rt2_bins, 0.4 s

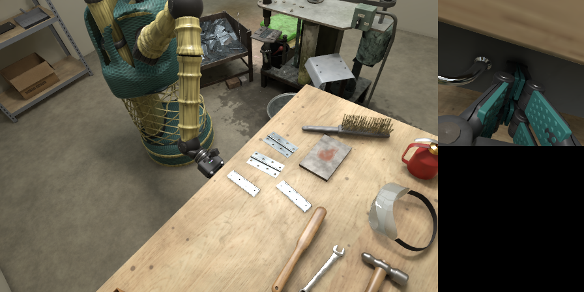R 431 -958 796, 66 -67 -35, -71 -70 0, 0. Camera 469 -1481 1673, -7 63 -77, 99 -4 -13

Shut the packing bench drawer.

0 121 135 129 128 128 128 255
